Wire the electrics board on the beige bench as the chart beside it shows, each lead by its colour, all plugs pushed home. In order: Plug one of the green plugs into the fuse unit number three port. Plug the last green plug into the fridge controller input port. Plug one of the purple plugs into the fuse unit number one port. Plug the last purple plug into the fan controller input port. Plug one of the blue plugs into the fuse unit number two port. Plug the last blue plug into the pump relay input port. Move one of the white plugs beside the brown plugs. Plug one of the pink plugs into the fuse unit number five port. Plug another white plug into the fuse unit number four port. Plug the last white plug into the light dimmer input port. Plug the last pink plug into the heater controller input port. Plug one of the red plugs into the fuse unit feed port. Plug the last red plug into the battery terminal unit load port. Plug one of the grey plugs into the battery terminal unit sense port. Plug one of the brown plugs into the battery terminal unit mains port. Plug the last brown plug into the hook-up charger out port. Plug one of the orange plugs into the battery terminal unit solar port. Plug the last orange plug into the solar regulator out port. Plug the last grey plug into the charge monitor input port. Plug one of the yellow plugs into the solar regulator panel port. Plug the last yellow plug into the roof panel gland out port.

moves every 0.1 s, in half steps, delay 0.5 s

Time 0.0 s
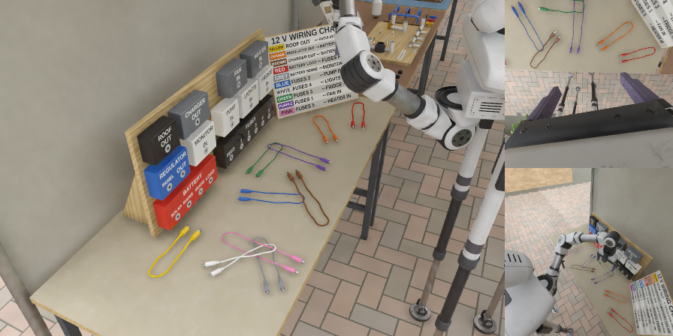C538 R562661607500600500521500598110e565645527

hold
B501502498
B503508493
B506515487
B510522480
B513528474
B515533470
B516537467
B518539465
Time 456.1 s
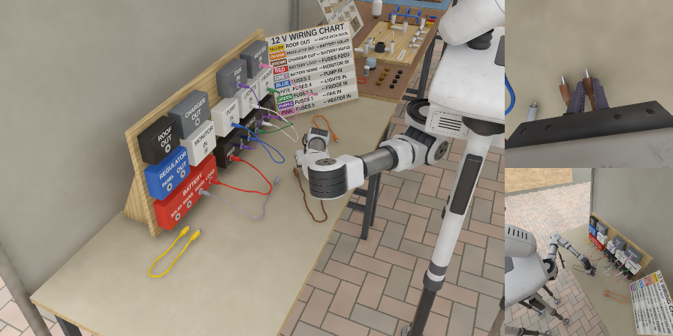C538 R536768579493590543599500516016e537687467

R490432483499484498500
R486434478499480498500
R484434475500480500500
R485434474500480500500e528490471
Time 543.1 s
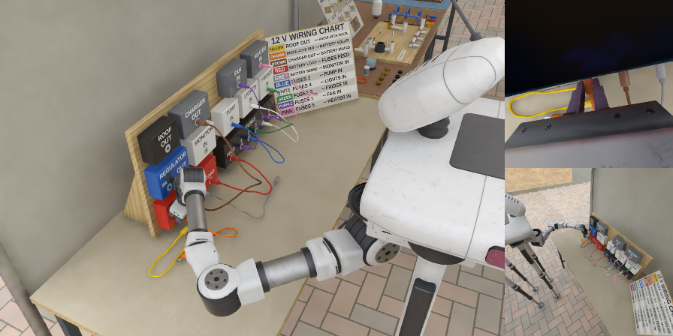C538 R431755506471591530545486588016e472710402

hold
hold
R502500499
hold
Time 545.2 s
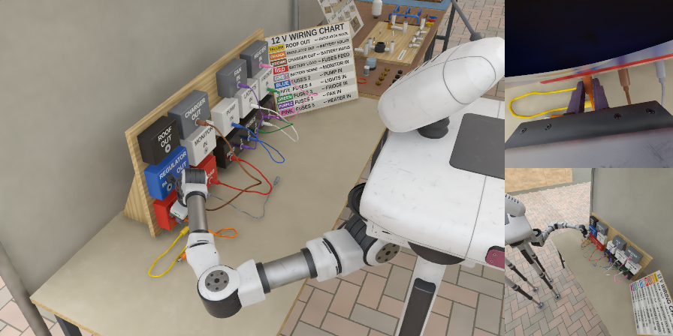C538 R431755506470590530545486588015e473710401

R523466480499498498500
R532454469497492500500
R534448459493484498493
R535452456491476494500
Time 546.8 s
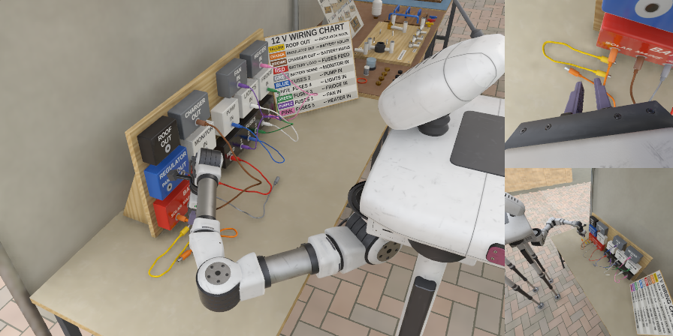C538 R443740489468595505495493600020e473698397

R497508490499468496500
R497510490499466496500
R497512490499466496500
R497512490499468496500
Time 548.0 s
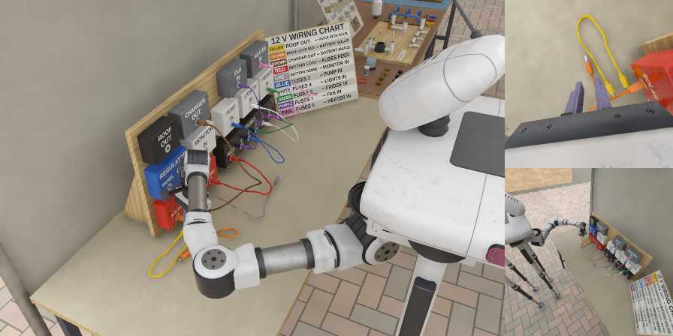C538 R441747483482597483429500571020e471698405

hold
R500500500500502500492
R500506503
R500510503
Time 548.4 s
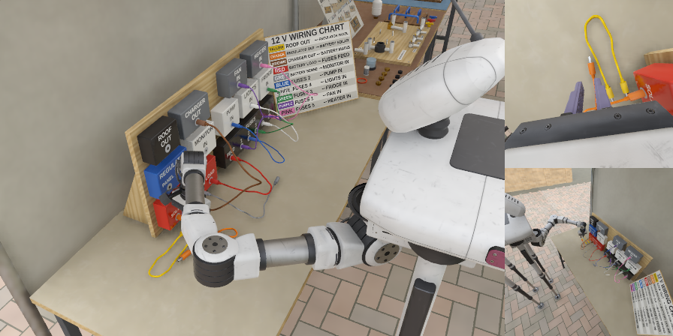C538 R441748482485597481422500562020e471689405

R501510504
R501510504
R501510504
R500510503
R501512502
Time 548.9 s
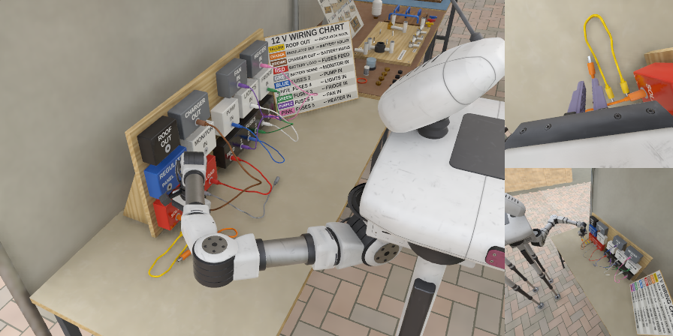C538 R441749482485597481422501563012e471689406

R502512503
R501510504500502500500
R501510504
R501512504
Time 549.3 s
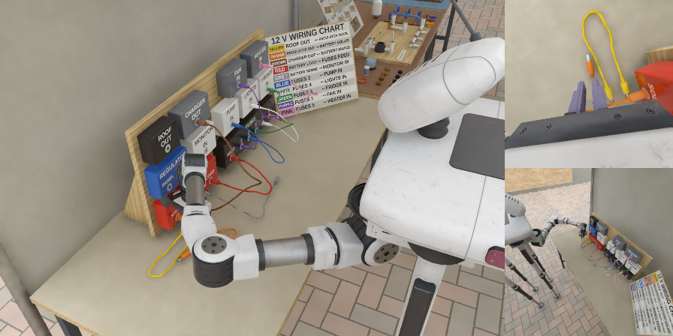C538 R441751483485597481422500563012e471690406

R501512504
R501510504
R501510504
R500512503
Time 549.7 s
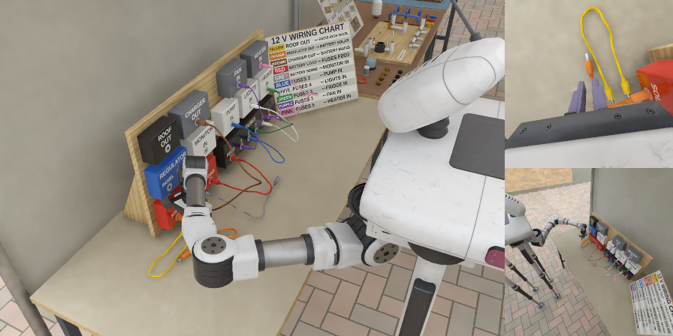C538 R441753484485597481423500564012e470691407

R501512502
R501510502
R501510502500502500500
R500512503
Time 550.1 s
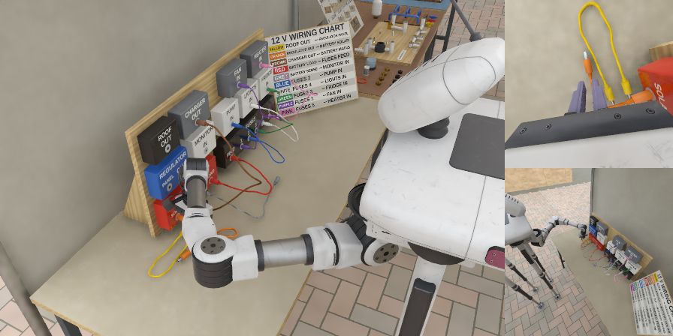C538 R441756485485597481423500564012e470693408

R501512504
R501512504
R501512502
R500512500
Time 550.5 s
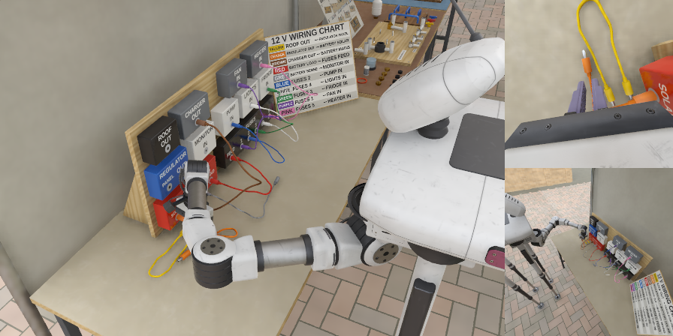C538 R441758485485597481423500564012e470694408

R500512500
R500512500
R501512502
R500512500
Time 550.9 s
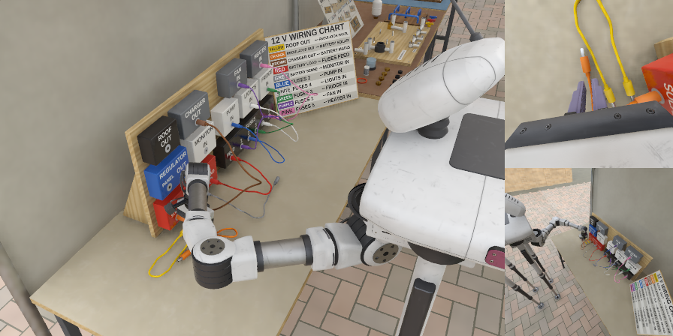C538 R442761486485597481424501564012e470695409

R500510500
R500510500
R498510501
R498510501
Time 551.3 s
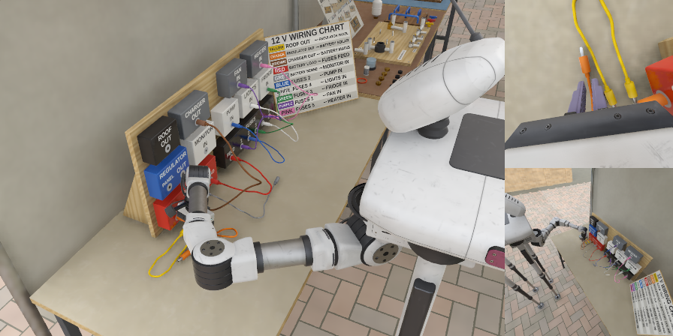C538 R442763486485597481424500564012e470696409

R500506500
R500504500
R500504500
R500506500
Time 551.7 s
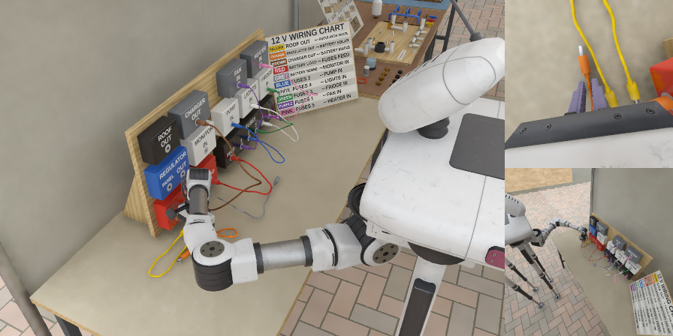C538 R442766486485597481424500564012e470697409

R502506499
hold
R500502500
hold
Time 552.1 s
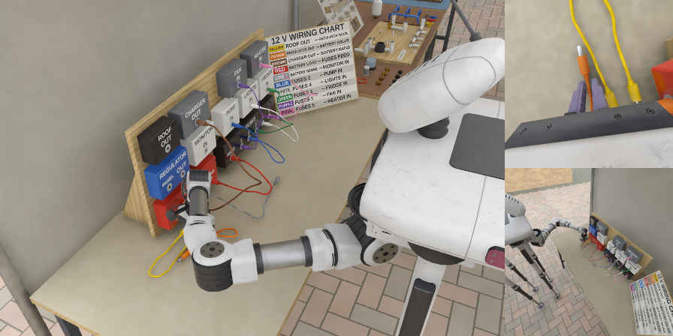C538 R441767486485597481424500564012e470698410

hold
hold
R500500500501500502487
hold
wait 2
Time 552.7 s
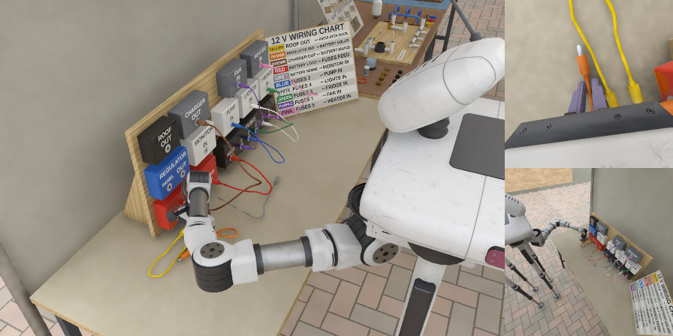C538 R442768486485597481424500564012e470699410

hold
hold
hold
hold
hold
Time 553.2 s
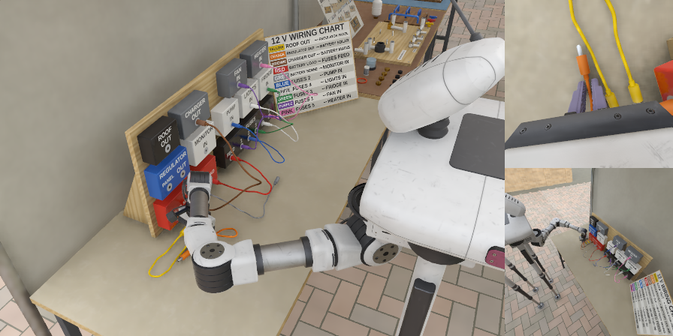C538 R442768486484597482424500564006e470699409

R505498496
R511498492499498498500
R513498490499496498500
R511498492500496500500
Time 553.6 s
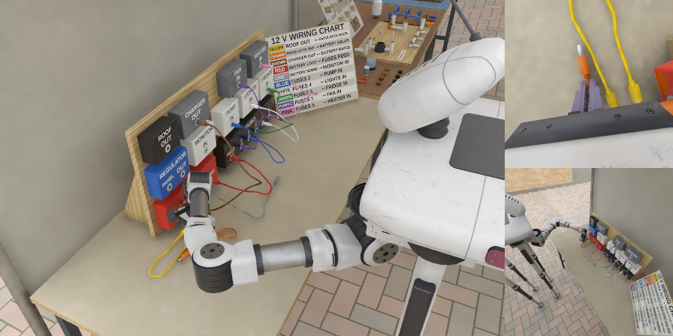C538 R442768486484597482424500564005e470699409

R511498492502496499500
R514500492502496499500
R514500492500496500500
R513498490
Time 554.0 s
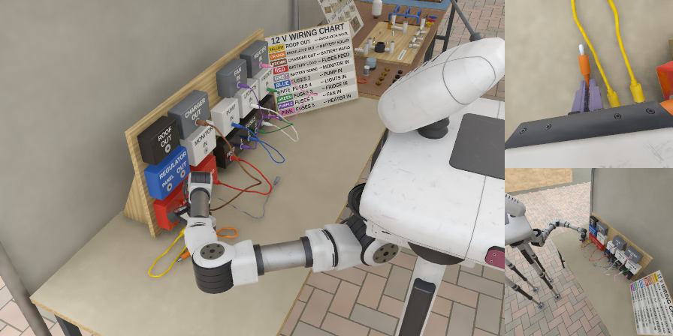C538 R443768485484597481423500564005e470698408

R513498490500496500500
R514500492500496500500
R514500492499496498500
R513500490499496498500
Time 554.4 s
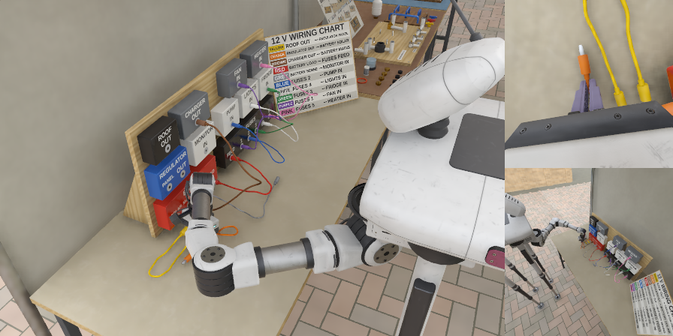C538 R445768483486597482421500562005e470698406

R513500490500496500500
R513500490500496500500
R513500490500496500500
R513502490500496500500
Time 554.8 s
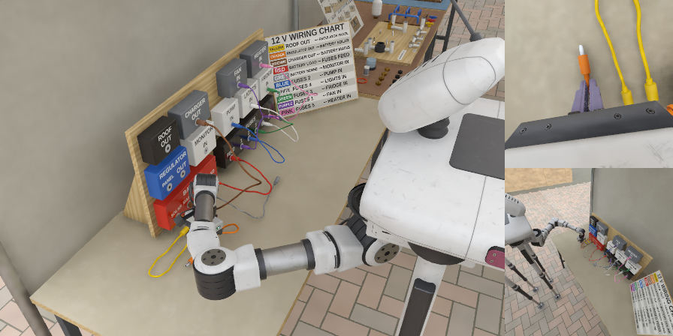C538 R448767481486597481420500560005e471698404

R511502492500496500500
R511502492500496500500
hold
R503500498
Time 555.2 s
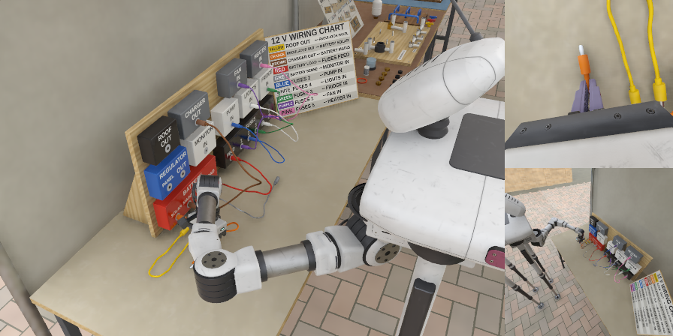C538 R451767479487597480418500557005e471698402

hold
hold
R500500500500500500523
hold
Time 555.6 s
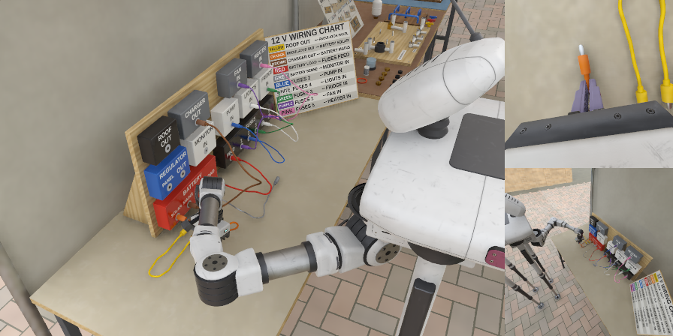C538 R454768477487597480416500554005e472698400

hold
hold
hold
hold
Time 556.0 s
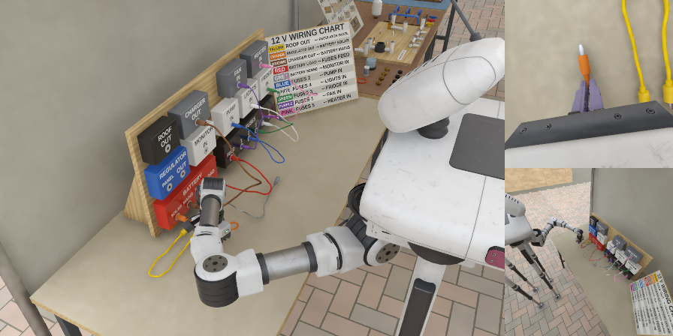C538 R454768477487597480416500554005e472698400

hold
hold
hold
hold
R500498500
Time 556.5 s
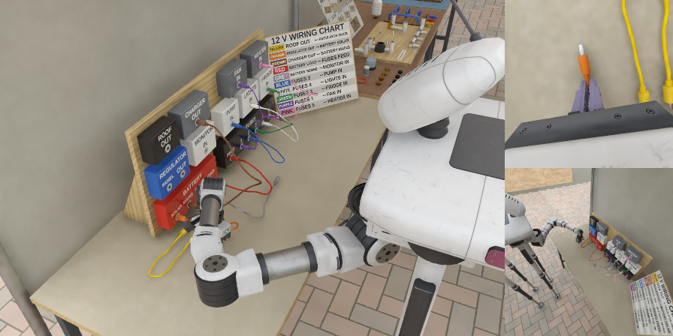C538 R454768477487597480416500554005e472698400

R501492502
R502484503
R504476505
R502470503498500501500
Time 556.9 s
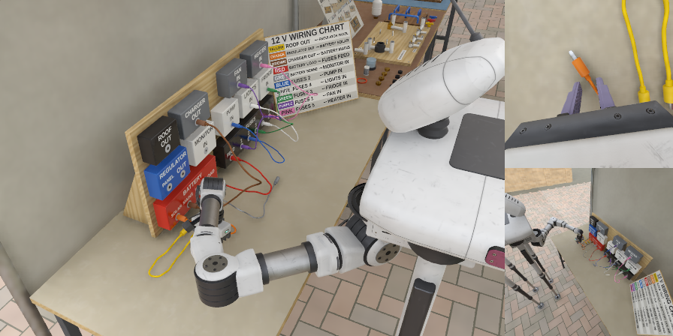C538 R454768477487597480416500554028e472698400

R494472492491500504500
R487476480486498508500
R481480472483498510500
R480482470483498510500e500462510
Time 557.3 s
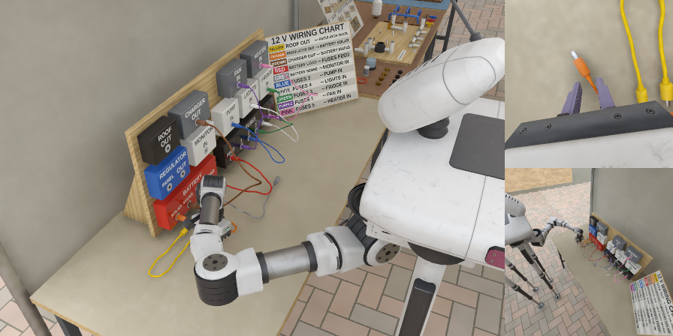C538 R454765478487597480416500554028e472696400

R484486475486498508500e502458509
R488490481490500507500e502462509
R496496491494500505500
hold
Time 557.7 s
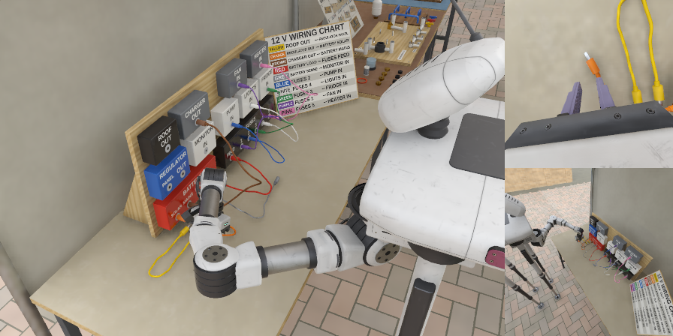C538 R453760475483595473416500554028e472692401

R500502500
hold
R498498501502500499492
R494498509505502496500
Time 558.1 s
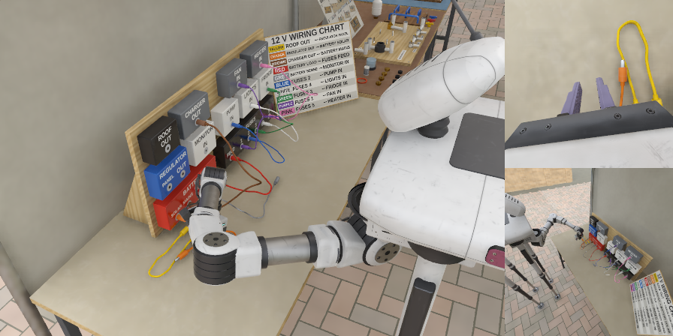C538 R449757470478591464415500553028e472684403

R490500520508502494500
R486502531514504492500
R482504539519506488500
R478502541520506487500
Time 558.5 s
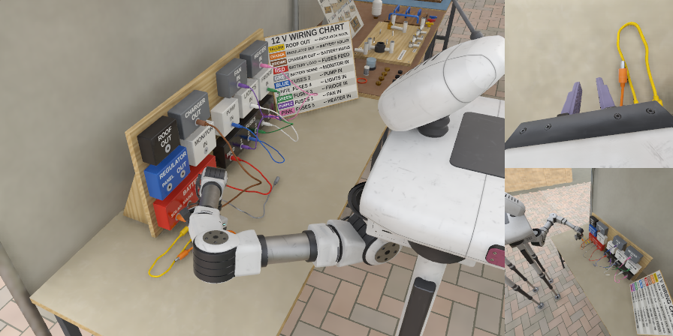C538 R449757470478590464415500553028e472684404

R480502543519508488500
R480506543519508488500
R482512539517506490500
R490526523511504492500
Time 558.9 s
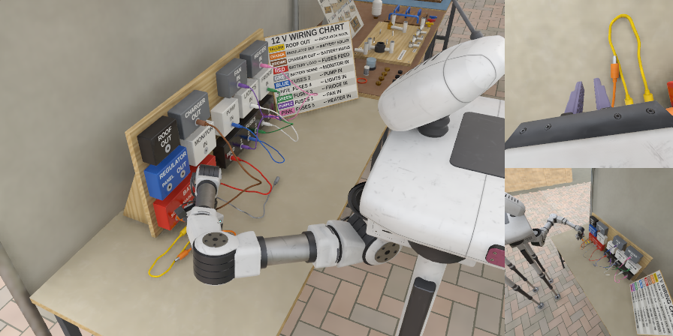C538 R447757475482594472416500555020e472685404

R497538510
R500536503
R500524500
R500512500
